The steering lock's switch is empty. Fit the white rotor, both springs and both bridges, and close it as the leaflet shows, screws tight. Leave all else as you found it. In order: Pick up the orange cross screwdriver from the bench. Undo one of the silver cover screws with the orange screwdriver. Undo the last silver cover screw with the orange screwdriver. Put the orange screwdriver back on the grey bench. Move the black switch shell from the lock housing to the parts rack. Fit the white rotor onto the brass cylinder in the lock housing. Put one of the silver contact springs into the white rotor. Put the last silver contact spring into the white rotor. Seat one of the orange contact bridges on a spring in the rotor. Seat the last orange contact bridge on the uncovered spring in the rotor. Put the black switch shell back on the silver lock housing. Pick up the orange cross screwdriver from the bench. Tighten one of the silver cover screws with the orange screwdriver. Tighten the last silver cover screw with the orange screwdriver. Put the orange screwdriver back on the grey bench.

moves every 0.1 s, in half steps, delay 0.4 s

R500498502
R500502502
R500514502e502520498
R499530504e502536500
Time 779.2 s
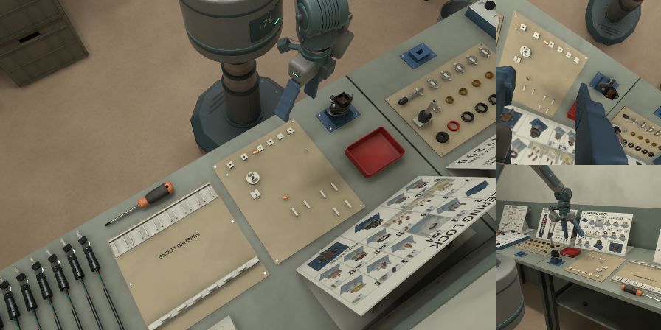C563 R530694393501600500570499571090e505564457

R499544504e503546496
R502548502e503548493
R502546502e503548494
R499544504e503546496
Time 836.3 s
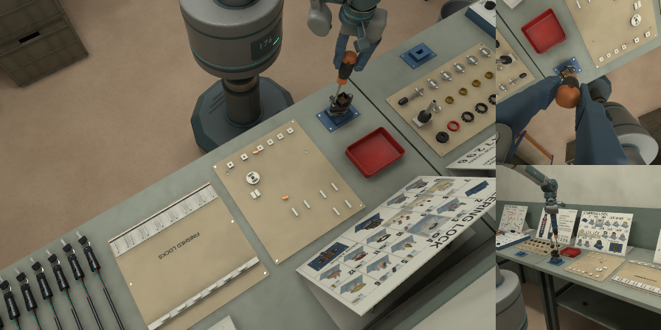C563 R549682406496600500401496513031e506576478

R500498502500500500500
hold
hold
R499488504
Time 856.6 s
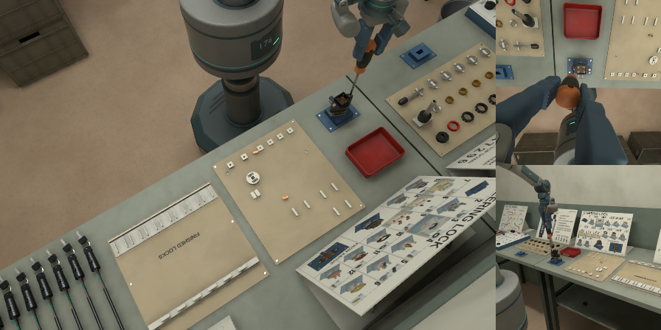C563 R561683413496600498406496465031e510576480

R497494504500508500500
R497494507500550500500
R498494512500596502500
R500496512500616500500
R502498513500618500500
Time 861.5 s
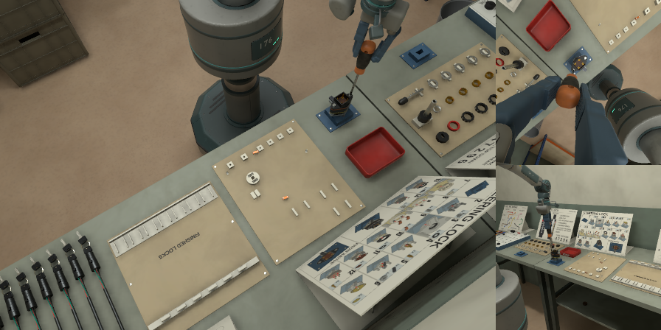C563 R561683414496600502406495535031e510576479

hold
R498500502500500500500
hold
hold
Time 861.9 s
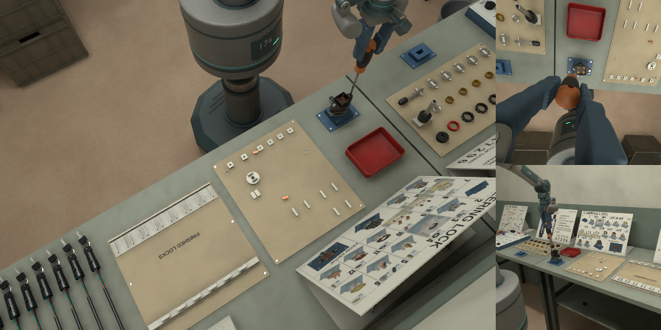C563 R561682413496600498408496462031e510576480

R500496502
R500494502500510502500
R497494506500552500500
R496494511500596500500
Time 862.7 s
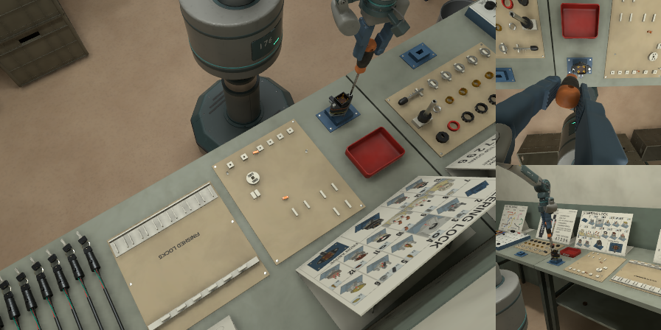C563 R561682413496600499401496485031e510576480

R506498509498618498500
R509496508498618500500
R511498506500620500500
R512498502500620498500
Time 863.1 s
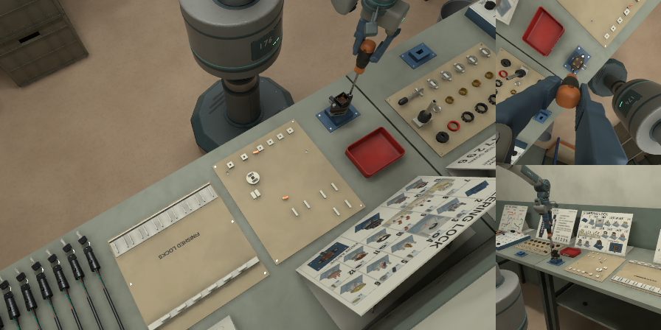C563 R561682416496600503426495567031e510576480

R508498500498618498500
R509496498498618500500
R507496495498620500500
R507498493498618500500
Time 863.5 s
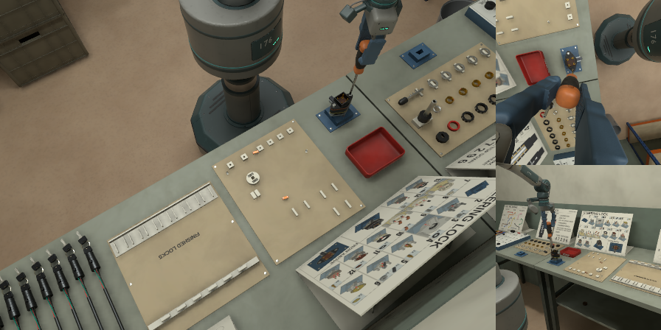C563 R564682417500600505507495600031e510576480

R503498493498618500500
R502498492498620500500
R500498492498620498500
R498498491500618498500
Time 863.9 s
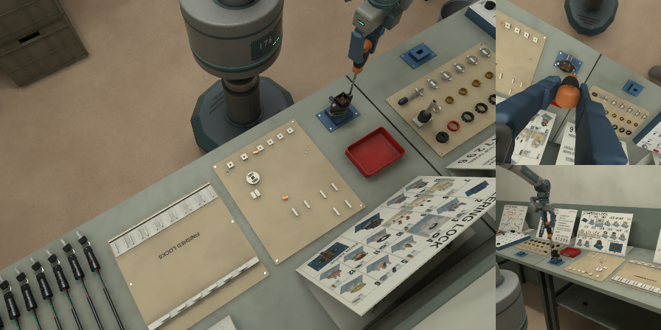C563 R566682415503600503582496557031e509576480

R496498491500618500500
R491498492498620500500
R489496496498620500500
R488496498498610500500
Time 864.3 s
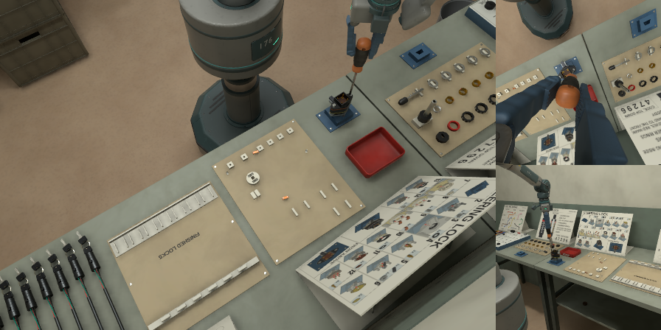C563 R566682413505600499596495472031e509576480

R494500497500568502500
R500504500500516502500
R503502505500454500500
R506500509502406500500
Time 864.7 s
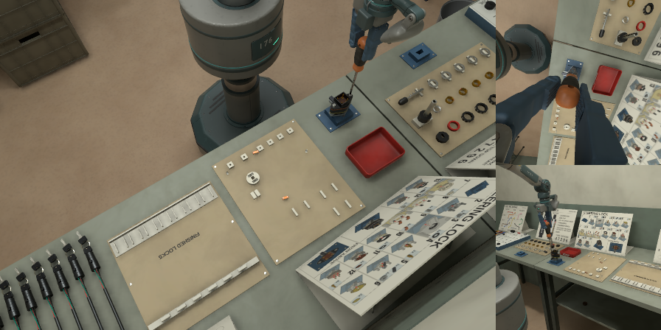C563 R565682411503600496539496408031e509576480

R506500511502386500500
R506500511502382502500
R502500513502380502500
R500500512504380503500
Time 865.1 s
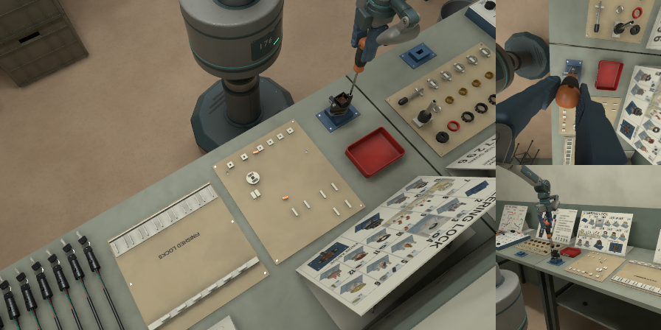C563 R565682411502600496543495410031e510576480

R497500514504382503500
R495500513502382502500
R491500513502380502500
R490500510502380502500
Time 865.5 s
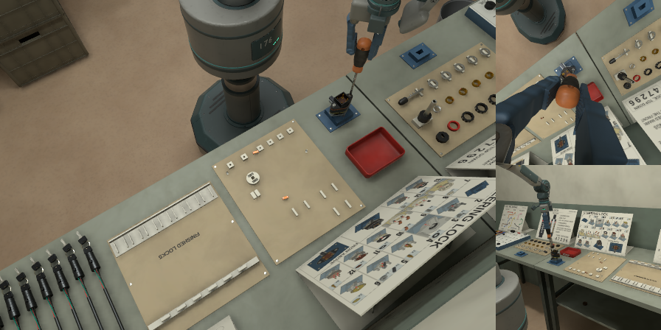C563 R566682413505600499597495477031e509576480

R488500508501382504500
R486500508501382504500
R487498504502382502500
R485498501502382502500
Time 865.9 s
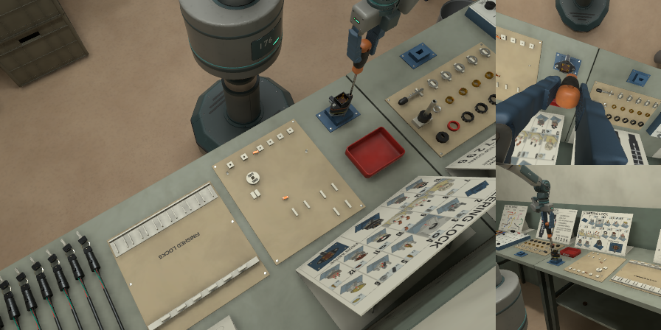C563 R566682416504600503578495562031e509576480

R486498499502380502500
R486498497500380502500
R489498494500382502500
R491498492500382502500
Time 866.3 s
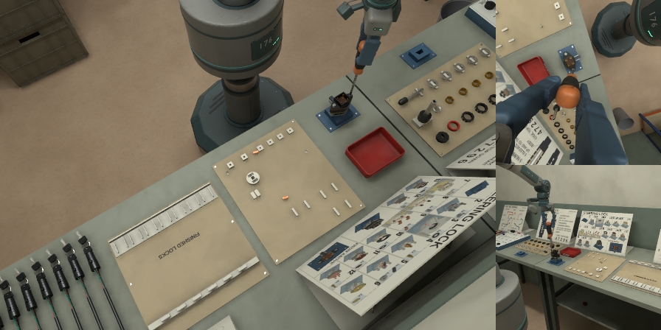C563 R563682417500600505501495600031e509576480

R494498491500382502500
R496498491500380502500
R500498492500380502500
R502498492500390502500
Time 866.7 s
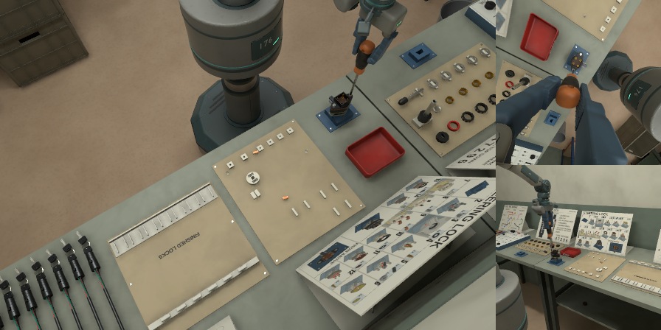C563 R561682415497600503423496564031e509576480

R501498496500432500500
R498500500500474500500
hold
hold
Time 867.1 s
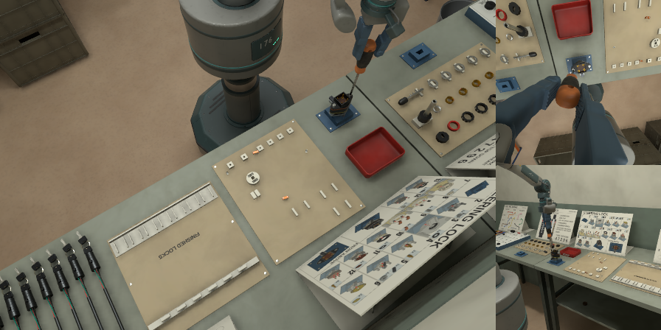C563 R561682413496600499402495480031e510576480

R498496502
R498494502500510500500
R497494507500552500500
R496494511500596500500
R499496514498616500500
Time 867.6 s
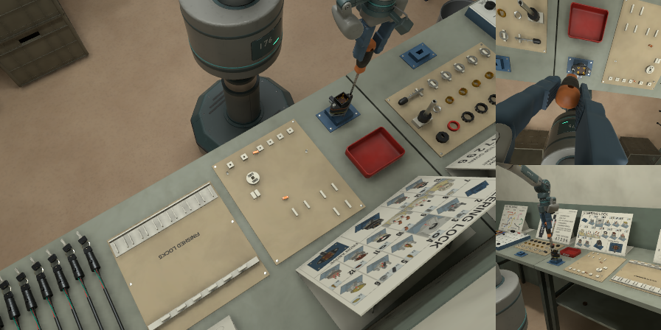C563 R561682413496600498409496460031e509576480

R502496513498618500500
R504498513500618500500
R506498511500618500500
R506498509500618500500
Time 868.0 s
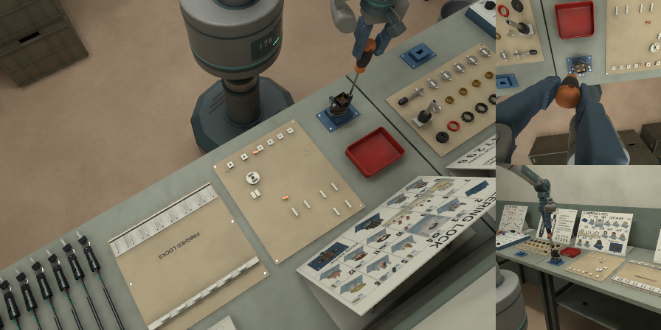C563 R561682414496600500400496496031e509576480

R509498508498618500500
R509498506498620498500
R509498504498620498500
R508496500500618500500
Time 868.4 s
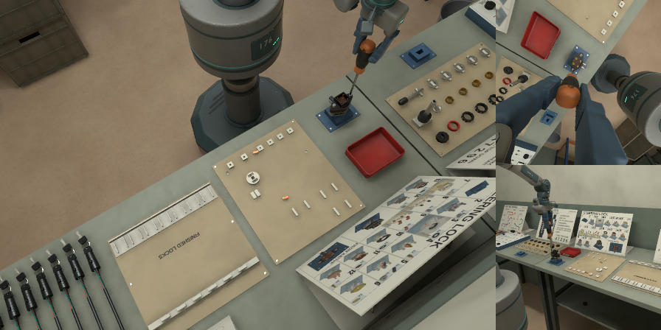C563 R562682416496600503434495575031e510576480

R509496498500618500500
R509498496500618500500
R507498493498618500500
R506498491498620500500
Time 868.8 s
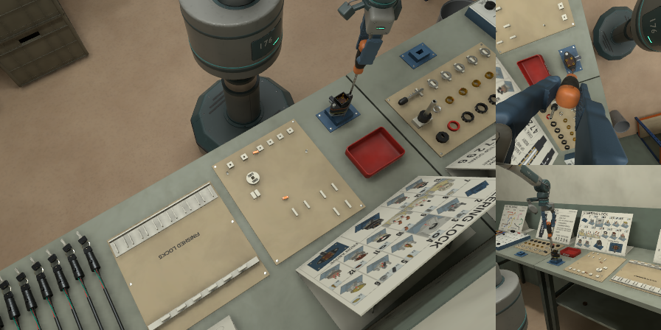C563 R564682417501600504518496598031e509576480

R502498490498620498500
R500498490498618498500
R498498491498618500500
R495498493498620500500
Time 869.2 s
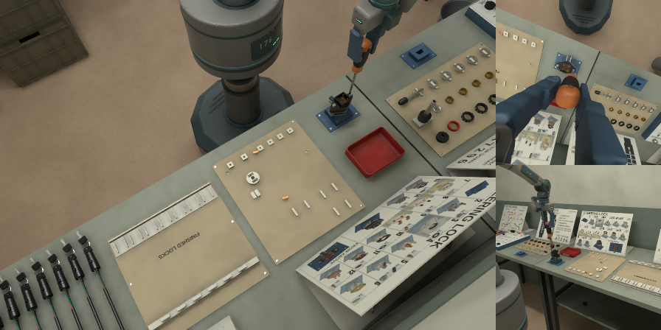C563 R566682415503600503587496548031e510576480

R493498493498620500500
R491498494498620500500
R489500496498610500500
R492502498498568500500
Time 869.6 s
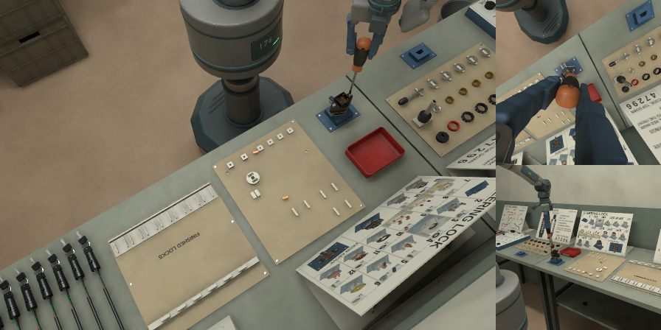C563 R566682413504600499592496462031e509576480

R498504502498516500500
R504504503500454500500
R507504505500406500500
R508504510500384500500
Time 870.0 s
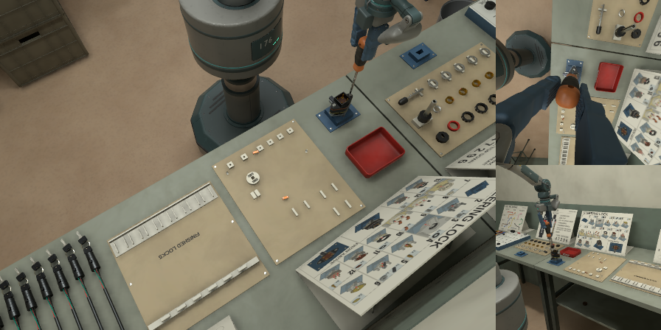C563 R564682411502600497530496405031e509576480

R506504511500378500500
R504504513500378500500
R501504515502378500500
R499504514502378500500
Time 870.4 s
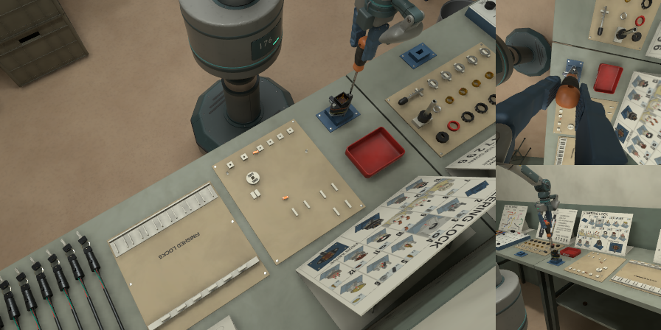C563 R565682411502600497552496415031e510576480

R495504513502378500500
R493504513502378500500
R491504513502380500500
R490504510502380500500
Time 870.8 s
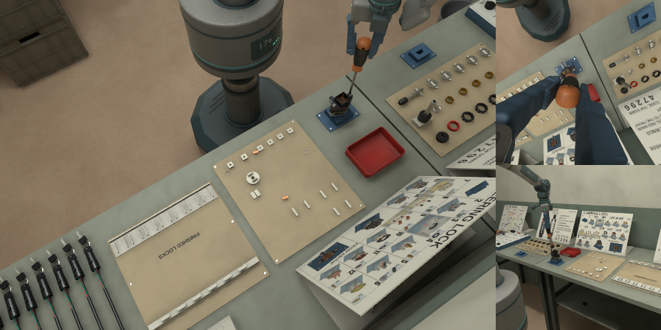C563 R566682414504600500599496487031e509576480

R488504510502378500500
R487504506504378503500
R485504503504378503500
R485504501502378502500
